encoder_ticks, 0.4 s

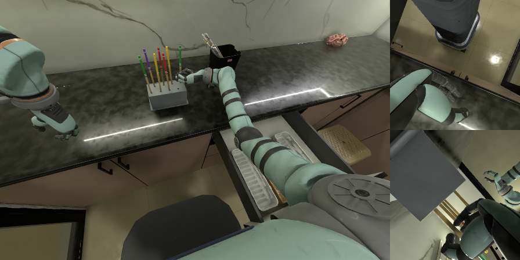R joints 53 15 12 62 118 -87 -138, 689 -121 327, 84 54 0, -54 84 1, 8, tips 15 25 90, 15 54 92, 5 37 62. L joints 93 72 -67 120 -132 130 92, 430 269 378, 22 74 -63, 24 59 77, 21, tips 13 -23 104, 17 -56 106, 3 -56 105. Torso joints 196. Base. Camera 164 -22 682, 50 -19 -84, -28 -96 5
2653,2223,2186,2752,3395,1062,473,8,15,25,90,15,54,92,5,37,62,3109,2868,1285,3416,543,3527,3097,21,13,-23,104,17,-56,106,3,-56,105,196,0,0,2048

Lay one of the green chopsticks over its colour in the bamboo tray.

2650,2224,2186,2757,3396,1060,475,8,15,26,90,15,55,92,5,37,62,3109,2868,1285,3416,542,3527,3097,21,13,-23,104,17,-56,106,3,-56,105,196,0,0,2048
